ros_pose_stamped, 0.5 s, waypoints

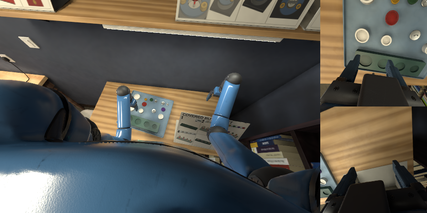R 574 -277 212, 0 0 -100, 0 -100 0, 94. L 395 321 135, 0 0 -100, -5 -100 0, 68. Base. Camera 90 16 892, 44 11 -89, 25 -97 0
right_pose: {position: {x: 0.5740, y: -0.2767, z: 0.2118}, orientation: {x: 1.000, y: 0.000, z: 0.000, w: 0.000}}
right_gripper: {position: 0.0940}
left_pose: {position: {x: 0.3951, y: 0.3211, z: 0.1354}, orientation: {x: 1.000, y: -0.026, z: 0.001, w: 0.000}}
left_gripper: {position: 0.0680}
base: {forward: 0.0000, left: 0.0000, turn_left: 0.000}

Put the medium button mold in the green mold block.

right_pose: {position: {x: 0.5748, y: -0.2771, z: 0.2112}, orientation: {x: 1.000, y: 0.000, z: 0.000, w: 0.000}}
left_pose: {position: {x: 0.4402, y: 0.3688, z: 0.0621}, orientation: {x: 1.000, y: -0.026, z: 0.002, w: -0.001}}
base: {forward: -0.0001, left: 0.0000, turn_left: 0.000}
